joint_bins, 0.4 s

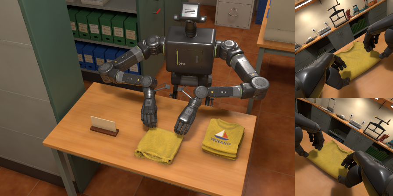R joints 75 49 -72 124 35 -74 79, 516 -128 64, 19 21 -96, 98 -3 19, 32, tips 15 24 124, 21 70 125, 4 70 125, -12 71 122, -27 73 109. L joints 88 34 -86 111 42 -61 74, 536 5 64, 11 -26 -96, -94 27 -19, 32, tips 15 -23 125, 21 -70 126, 4 -70 125, -12 -71 121, -28 -73 109. Torso joints 197. Base. Camera 1717 157 1260, -75 -20 -64, -22 98 -5

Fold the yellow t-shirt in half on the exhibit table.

122 129 125 133 119 128 132 84 128 128 128 128 128 128 128 128 128 128 128 128 128 128 128 122 130 127 134 118 127 134 85 128 128 128 128 128 128 128 128 128 128 128 128 128 128 128 128 128 128 128
